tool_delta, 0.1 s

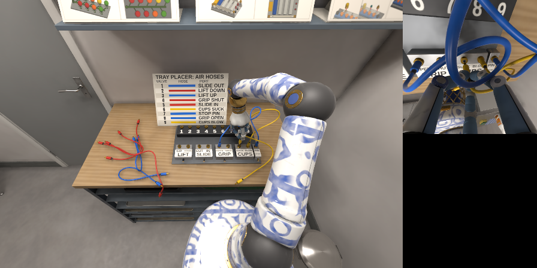R 197 618 503, 22 95 -21, 87 -29 -40, 3, tips 0 -9 147, 7 5 146, -9 7 148. Base. Head 0 50. Camera 734, 0 77 64, 100 0 0

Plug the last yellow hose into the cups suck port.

R501498504500500500497t500505498i500500500m506490495 B500500500
